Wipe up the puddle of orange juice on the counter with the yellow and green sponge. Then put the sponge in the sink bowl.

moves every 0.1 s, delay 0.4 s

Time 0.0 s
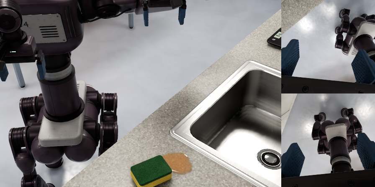C540 R418633431500600500400500492094e336607410 L516614472500600500400500492094e560608535

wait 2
L500500499
L500501498500501501500
L501502496
L502503495500502502500e501505497
L502503494499503502500
L502504492499503503500e501507495
L502505490500503503500
L502506488499504503500e501507492
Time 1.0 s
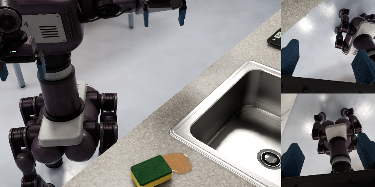C540 R418633431500600500400500492094e336607410 L517614471499600500400499493094e560608535

L502506487499504504500e502510491
L502507486499505504500e502510490
L502508485499506504500e501508490
Re500501500 L502510484499506504500e501509490
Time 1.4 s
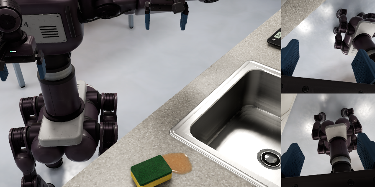C540 R418633431500600500400500492094e336607410 L517616469495600499400495497094e560610533

L502511480499506505500e501511487
Re499497502 L502509479498507505500e501509487
L501512481498507504500e501511485
Re499497502 L501512477498508504500e500508485
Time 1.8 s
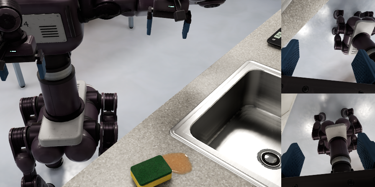C540 R418633432500600500400500492094e336607410 L518619463489599498401489505094e561614529

L501515476499508504500e500511483
Re499496503 L500512475498508504500e500508483
L498515477498508503500e500508482
L498517473498509503500e499509480
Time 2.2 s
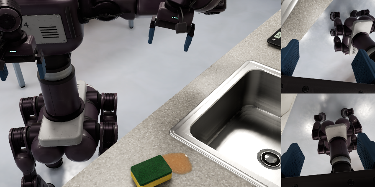C540 R418633431500600500400500492094e336607409 L519623454482598498403483515094e562618523

L498516470497509503500e499508480
L497514475497509502500e498506480
L497516475498510501500
L496516472498510501500e497503479
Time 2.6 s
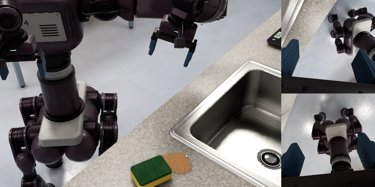C540 R418633432500600500400500492094e336607410 L519630444477597499406478527094e562621516

L496518473498510501500
L496517472497510500500e497503478
L496516474497510499500e497498479
L496514476498509498500e496497480
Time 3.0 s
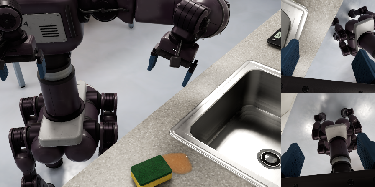C540 R418633431500600500400500492094e336606410 L518636432473596499412476541094e561623507

L496514476498509498500e495497480
L497514477497510498500e495496480
L497515477498510497500e495495481
L498514477498509496500e495494481
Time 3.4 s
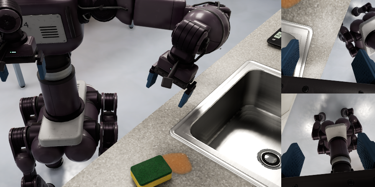C540 R418634431500600500400500492094e336608410 L517644420473596500419477554094e560624497

L498510480498509496500e495493483
L500510482498509496500e495493484
L501510482498508496500e495491485
L501510483498508496500e495492486
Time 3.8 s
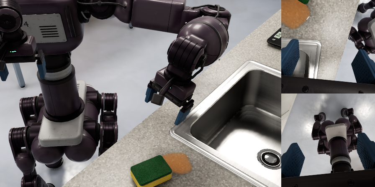C540 R418634431500600500400500492094e336607410 L515650410477597502427481566094e557623488

L502507484498507495500e495491487
L502506486498507495500e495491488
L503506488499507495500e496492489
L504505488499506496500e496492490
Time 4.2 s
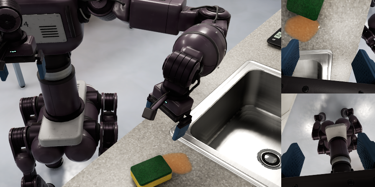C540 R418633431500600500400500492094e336607410 L515654402483598502436487575094e555620481

L504504489499505496500e496492492
L504502491499505496500e496492493
L504502493499505496500
L504503492499504497500e497494494
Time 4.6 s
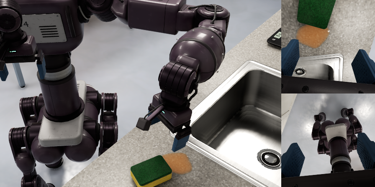C540 R418633431500600500400500492094e336607410 L516657396490599501444493582094e553616475

L503502493499503497500
L503499495499502498500e498494497
L502500497500502498500
L502501498
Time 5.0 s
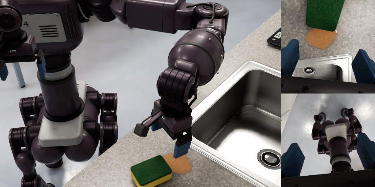C540 R418633432500600500400500492094e336607410 L518658392496600501450497586094e552614472

hold
hold
L500499500
hold
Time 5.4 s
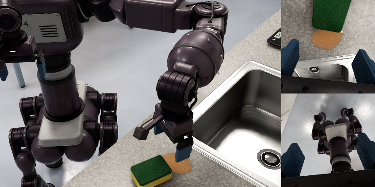C540 R418633431500600500400500492094e336607410 L519659389499600500453499588094e551612470

hold
L495502497
L490504494
L486506492
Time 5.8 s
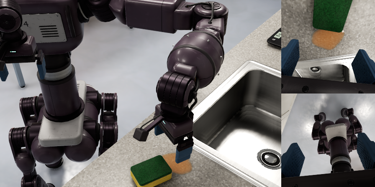C540 R418633431500600500400500492094e336607410 L519659389500600500453499588094e551612470

L485508492
L484510492
L485511493e494504489
L487514494
